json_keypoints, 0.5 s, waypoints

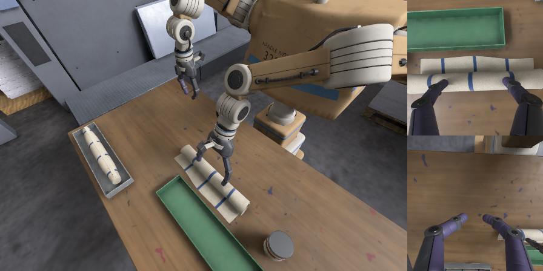R 359 -232 142, 0 0 -100, 0 100 0, 28, tips 0 -23 146, 0 22 146. L 493 36 56, 35 0 -94, 0 -100 0, 104, tips 0 61 146, 0 -60 147. Base. Camera 684 265 596, -38 -51 -77, -75 66 -6
{"right": {"points": [358.6, -232.9, 261.8, 358.5, -256.4, 141.7, 358.7, -208.4, 141.9], "thumb": [0.0, -22.7, 146.2], "index": [0.0, 21.9, 146.4]}, "left": {"points": [450.5, 36.0, 168.4, 492.6, -26.1, 56.0, 492.6, 98.1, 56.1], "thumb": [0.0, 60.8, 146.2], "index": [0.0, -60.0, 146.6]}, "base": [0.0, 0.0, 0.000]}

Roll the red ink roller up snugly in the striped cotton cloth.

{"right": {"points": [358.5, -232.8, 261.8, 358.4, -256.1, 141.7, 358.6, -208.4, 141.9], "thumb": [0.0, -23.2, 145.6], "index": [0.0, 21.7, 146.4]}, "left": {"points": [474.1, 34.4, 162.9, 519.5, -27.0, 51.7, 519.6, 96.1, 51.9], "thumb": [0.0, 59.9, 146.8], "index": [0.0, -60.0, 147.0]}}
